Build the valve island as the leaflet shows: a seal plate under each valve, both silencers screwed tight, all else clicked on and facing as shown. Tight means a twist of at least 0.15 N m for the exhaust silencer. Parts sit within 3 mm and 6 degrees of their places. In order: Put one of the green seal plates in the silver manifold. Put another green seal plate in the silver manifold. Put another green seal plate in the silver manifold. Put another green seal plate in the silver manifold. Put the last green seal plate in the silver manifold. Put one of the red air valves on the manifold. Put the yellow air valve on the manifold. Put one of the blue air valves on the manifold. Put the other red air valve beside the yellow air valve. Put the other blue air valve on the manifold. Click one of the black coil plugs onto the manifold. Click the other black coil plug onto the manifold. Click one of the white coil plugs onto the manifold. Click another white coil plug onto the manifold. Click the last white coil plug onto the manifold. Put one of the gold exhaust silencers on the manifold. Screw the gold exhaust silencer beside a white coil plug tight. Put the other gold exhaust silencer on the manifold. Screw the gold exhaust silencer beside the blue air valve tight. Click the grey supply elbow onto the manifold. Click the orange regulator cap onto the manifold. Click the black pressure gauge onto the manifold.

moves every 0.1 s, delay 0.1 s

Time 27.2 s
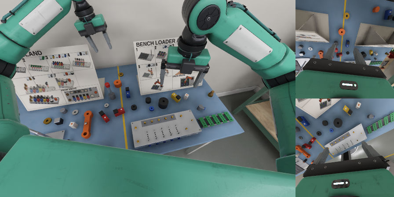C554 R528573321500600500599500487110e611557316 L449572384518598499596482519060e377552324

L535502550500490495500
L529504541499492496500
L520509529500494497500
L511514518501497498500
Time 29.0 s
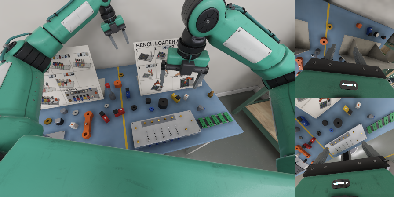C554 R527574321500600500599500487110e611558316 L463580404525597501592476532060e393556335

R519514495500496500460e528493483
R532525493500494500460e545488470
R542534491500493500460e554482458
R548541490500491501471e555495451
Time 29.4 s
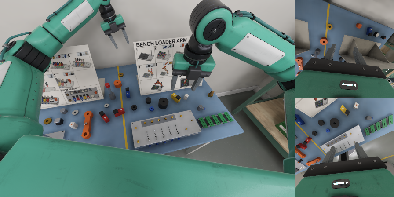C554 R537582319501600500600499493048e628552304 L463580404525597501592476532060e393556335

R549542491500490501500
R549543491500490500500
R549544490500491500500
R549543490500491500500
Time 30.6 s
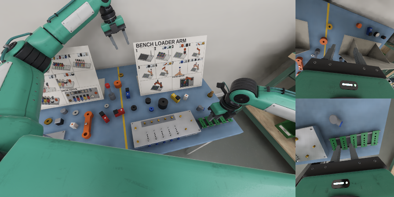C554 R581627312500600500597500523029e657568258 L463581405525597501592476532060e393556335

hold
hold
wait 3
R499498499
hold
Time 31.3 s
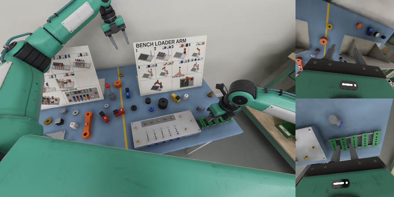C554 R581628312500600500597500523029e657568258 L463581405525597501592476532060e393556335

hold
hold
R498506499
R497512499
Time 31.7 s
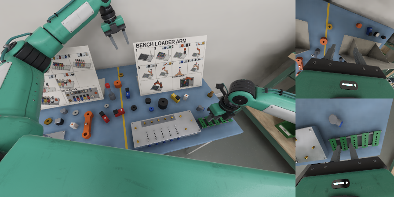C554 R581629312500600500597500523029e657568258 L463581405525597501592476532060e393556335

R498512499
R499508499
hold
R499500499
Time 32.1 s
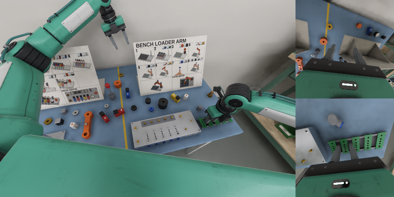C554 R581633312500600500597500523029e656570258 L463581405525597501592476532060e393556335

R499499499500501500482
hold
hold
hold
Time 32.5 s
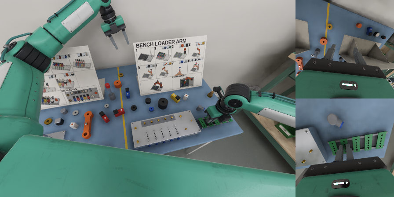C554 R581633312500600500598500522011e656570259 L463581405525597501592476532060e393556335

hold
hold
R500500499
R500501499
hold
hold
R500499499
hold
hold
hold
R499499499500500500518
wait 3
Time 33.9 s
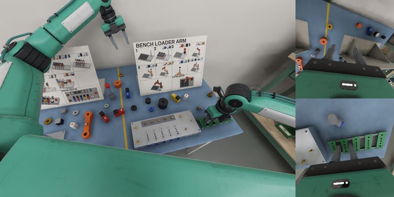C554 R580633312500600500598500522029e656570259 L463581405525597501592476532060e393556335

hold
R500500499
R501498499
R501492499
R500488499
R500489499
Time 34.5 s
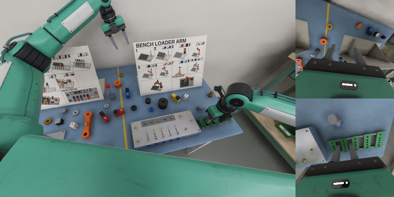C554 R581630312500600500598500522029e656569258 L463581405525597501592476532060e393556335

R500492499
hold
hold
hold
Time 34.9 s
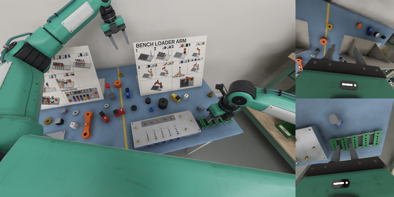C554 R581628312500600500598500522029e656568258 L463581405525597501592476532060e393556335

R499506500
R498512501
R498512500500499500500
R499508500
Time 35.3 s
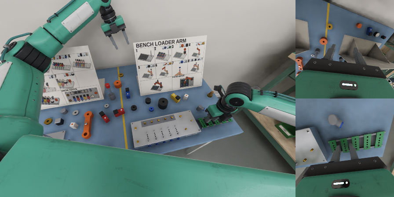C554 R580632312500600500597500522029e656569258 L463581405525597501592476532060e393556335

R500504499
hold
hold
R500499499500500500482
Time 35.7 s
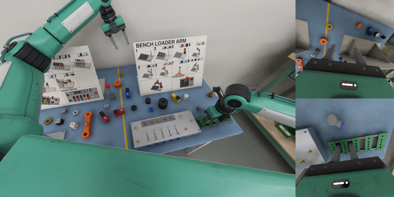C554 R581633312500600500597500523029e656570259 L463581405525597501592476532060e393556335

hold
hold
R499499499
hold
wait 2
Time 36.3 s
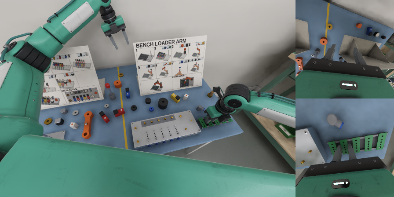C554 R580633312500600500597500523021e656570259 L463581405525597501592476532060e393556335

R499489500 L499488498500500503500
R496477502 L498478498500500507500
R488466507 L497477499500500512500
R479460513 L496486499499500517500e520473507
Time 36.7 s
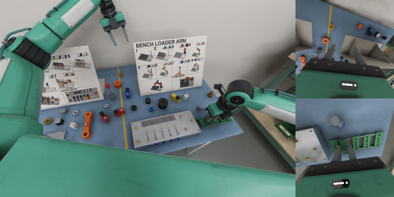C553 R578625314500600500597500523021e655569262 L462574405516599501594485532060e397550337

R471458519 L496499499499500515500e514477504
R468460521 L497510499500500509500e507491502
R471467518 L496513499500500504500
R477477515 L497510499
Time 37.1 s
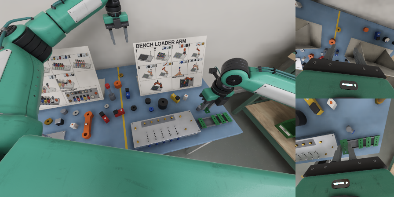C554 R566609322500600499597500523021e648565279 L461577404500600500595500532060e400545337

R486492510
R492506505 L501500498
R497511501
R499509499e500503500
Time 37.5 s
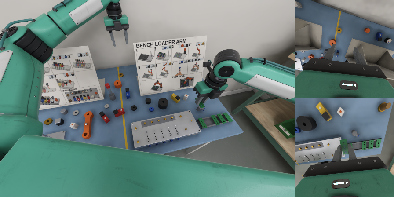C554 R562609325500600499597500523021e644566284 L461578404500600500595500532060e400546337

R500505499501500500500e501499499
hold
hold
hold
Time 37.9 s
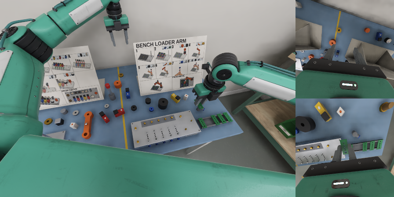C554 R562611325500600500597500523021e645566284 L461578404500600500595500532060e400546337

B497498504
B489492516
B477483532
B466474548
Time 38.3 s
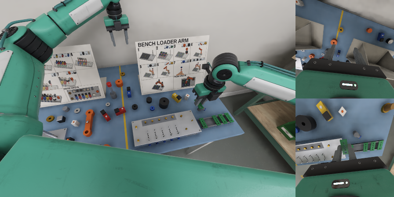C554 R562611324500600500597500523021e645565282 L461579404500600499595500532060e400546335

R501497495 B458468559
B454464566
B453463567
B456465564
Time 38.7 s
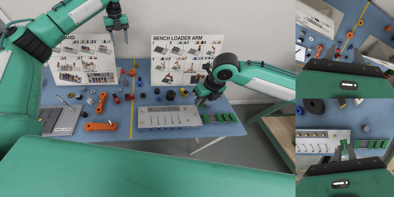C553 R562610325500600500597500523021e645566284 L461578404500600500595500532060e400546338

B462471556
B470478543
L499501501 B481486527
hold
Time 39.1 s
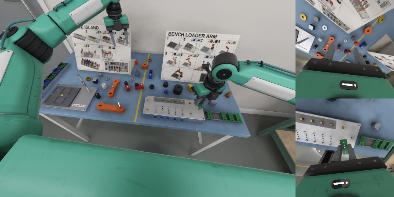C553 R562611326500600500597500523021e645566285 L461578405500600500595500532060e400546339

R499500501
hold
hold
hold
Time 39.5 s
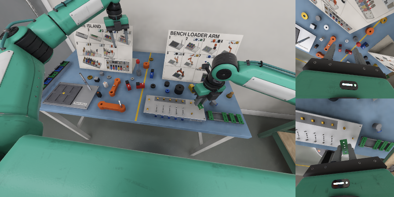C554 R562611325500600500597500523021e645566283 L461579404500600500595500532060e400546337

hold
hold
hold
hold
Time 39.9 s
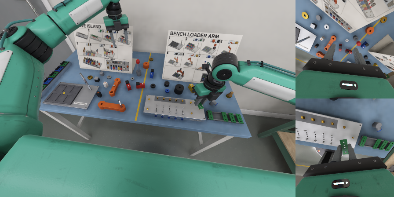C554 R562611325500600500597500523021e645566284 L461578404500600500595500532060e400546337

hold
R489501499500503500500
R476503500500506500500
R459506502500510500500
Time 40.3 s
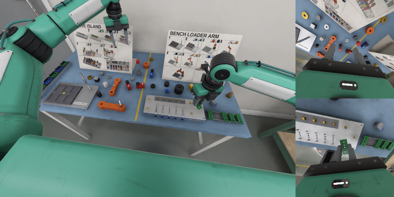C554 R557611325500600500598500519021e641567288 L461578404500600500595500532060e399546338

R445508503500513500500
R438509504500515500500
R438510504501516500500e449510543
R447510504501514500500
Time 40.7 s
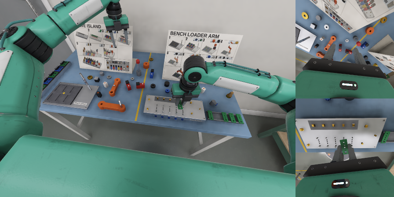C554 R533616327501600500600499497021e622571306 L461578404500600500595500532060e400546337

R458510503501510501500
R475513502500506501500
R489516501500503501500
R497514500
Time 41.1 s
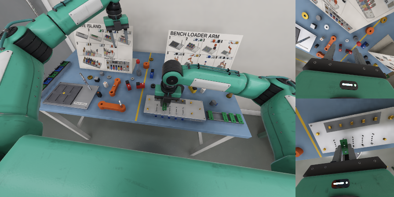C554 R521621328501600500599499487021e612574313 L461578404500600500595500532060e400546337

R500509499
R500504498
hold
hold
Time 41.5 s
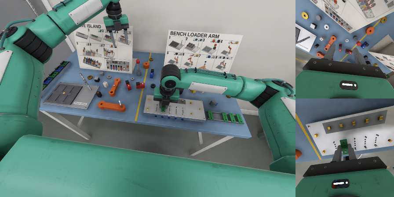C554 R520624328500600500599500487021e611577312 L461578404500600500595500532060e400546337

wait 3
R501500499500501500500
hold
R501499499
hold
hold
R501500499
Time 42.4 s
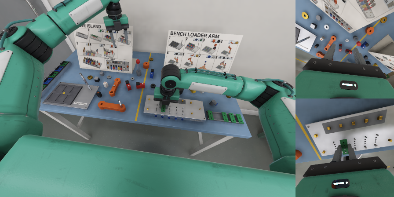C554 R521624328500600500599500486021e612577312 L461578404500600500595500532060e400546337

hold
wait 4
R500500498500499500500
R500501498
R501502499
